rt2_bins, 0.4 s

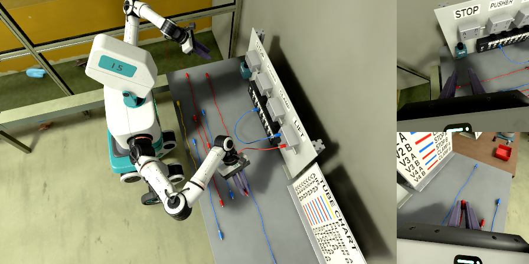R 450 -482 965, 22 -63 -74, -94 -33 0, 14. L 462 199 1101, 67 -8 -74, -11 -99 0, 34. Base. Camera 226 -708 2109, 8 44 -90, 97 -24 -3

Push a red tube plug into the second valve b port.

0 143 180 179 129 127 174 255 128 128 128 128 128 128 187 128 128 128
